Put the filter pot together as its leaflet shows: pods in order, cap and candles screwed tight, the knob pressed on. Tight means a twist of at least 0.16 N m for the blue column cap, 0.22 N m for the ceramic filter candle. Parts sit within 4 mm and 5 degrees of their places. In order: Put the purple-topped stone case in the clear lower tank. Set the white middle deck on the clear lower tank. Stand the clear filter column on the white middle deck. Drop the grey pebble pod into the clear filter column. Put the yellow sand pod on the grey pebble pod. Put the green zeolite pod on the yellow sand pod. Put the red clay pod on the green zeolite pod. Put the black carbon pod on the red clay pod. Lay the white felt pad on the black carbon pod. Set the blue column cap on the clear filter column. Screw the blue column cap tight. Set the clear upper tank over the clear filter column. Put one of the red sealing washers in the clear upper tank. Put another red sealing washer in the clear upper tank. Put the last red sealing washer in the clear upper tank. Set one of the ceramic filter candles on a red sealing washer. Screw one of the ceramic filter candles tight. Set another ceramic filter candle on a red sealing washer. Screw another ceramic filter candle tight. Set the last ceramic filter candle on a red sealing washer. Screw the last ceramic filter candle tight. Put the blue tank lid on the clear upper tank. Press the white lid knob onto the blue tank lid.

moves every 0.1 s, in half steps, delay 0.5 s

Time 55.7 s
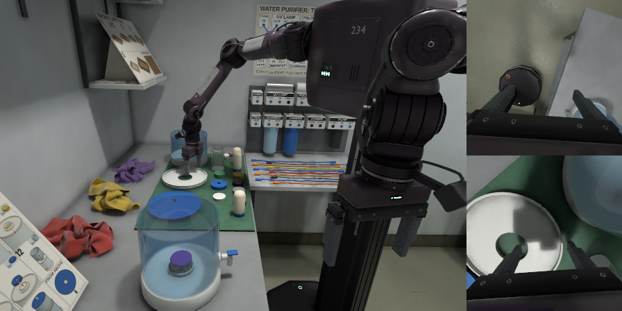C521 R456634536501600500545500589084e500503534 L551570329500600501402500481110e617473311

R503498499500500500460
hold
R503498499500500500460
R501498498500500500490
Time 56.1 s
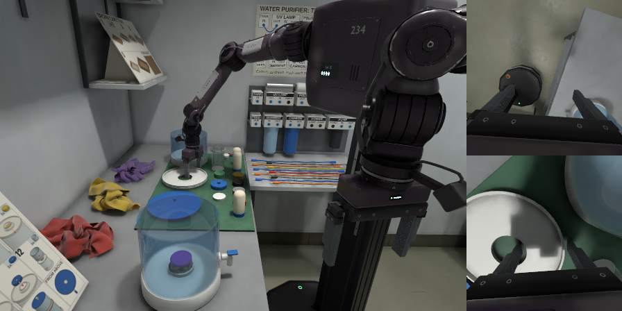C521 R456636536500600500545500589084e501504534 L551570329500600501402500481110e617473311

R501494498500500500490
R501476498500500500490
R503456499
R503450499
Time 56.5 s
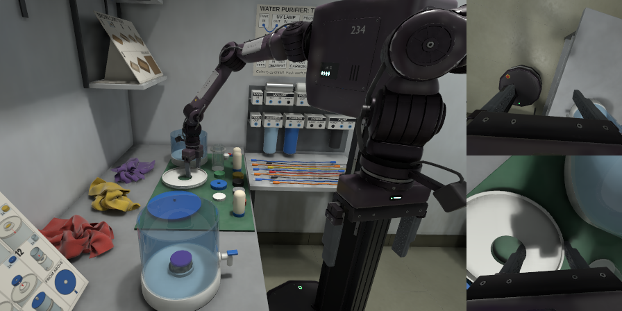C521 R456636536500600500545500589069e501504534 L551570329500600501402500481110e617473311

R503456499
R503474499
hold
hold
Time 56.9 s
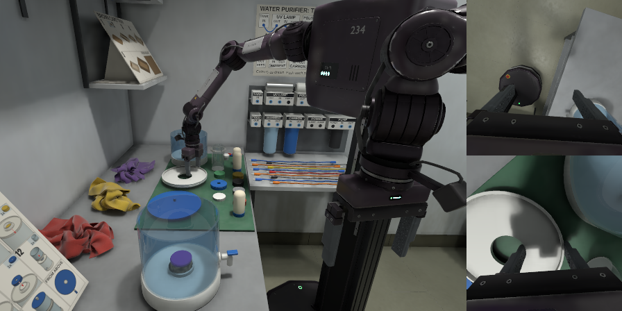C521 R456632536501600500545499589069e502501536 L551570329500600501402500481110e617473311

hold
hold
R503496499
hold
